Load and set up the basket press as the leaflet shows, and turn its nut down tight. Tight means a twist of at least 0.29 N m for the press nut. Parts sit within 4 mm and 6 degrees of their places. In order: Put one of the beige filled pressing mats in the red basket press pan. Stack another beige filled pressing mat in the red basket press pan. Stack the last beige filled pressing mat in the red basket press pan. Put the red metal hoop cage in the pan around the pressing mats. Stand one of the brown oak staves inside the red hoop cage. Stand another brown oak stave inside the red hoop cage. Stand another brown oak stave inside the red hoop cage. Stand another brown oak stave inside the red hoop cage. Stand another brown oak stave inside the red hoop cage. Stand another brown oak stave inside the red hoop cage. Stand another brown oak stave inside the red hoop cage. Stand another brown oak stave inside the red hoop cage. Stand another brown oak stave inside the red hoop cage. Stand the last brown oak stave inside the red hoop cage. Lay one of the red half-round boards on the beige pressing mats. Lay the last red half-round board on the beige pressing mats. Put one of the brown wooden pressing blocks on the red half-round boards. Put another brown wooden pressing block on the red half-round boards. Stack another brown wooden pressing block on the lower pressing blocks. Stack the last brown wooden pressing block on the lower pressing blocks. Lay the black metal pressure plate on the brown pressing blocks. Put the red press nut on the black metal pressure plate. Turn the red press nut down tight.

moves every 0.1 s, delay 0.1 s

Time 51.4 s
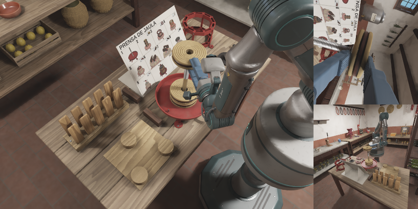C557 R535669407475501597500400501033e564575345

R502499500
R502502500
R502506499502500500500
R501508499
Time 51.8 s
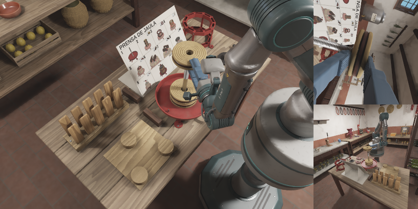C557 R535670407475501597500400501033e563575345

R501509499
R502509500
R502511500
R501511501
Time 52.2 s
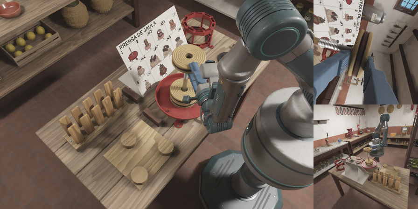C557 R535675407475500597500400500033e558580344

R502512500
R502517500
R502524500
R502529500499500500500
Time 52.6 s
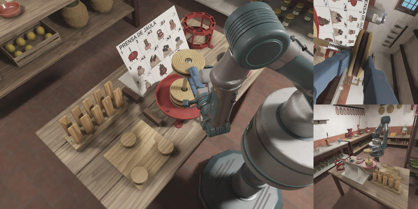C557 R535682407475500597500400500033e553586344

R501531500498500499500
R501532500496500499500
R502533501495500499500
R501530501495500499500
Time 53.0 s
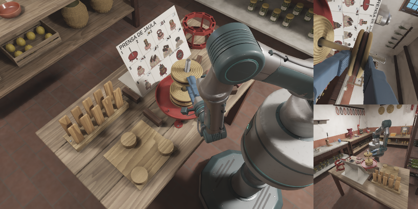C557 R535696406476504597499400504033e545598342

R501527502495500499500
R501520501
R501513501498499500500
R501508502
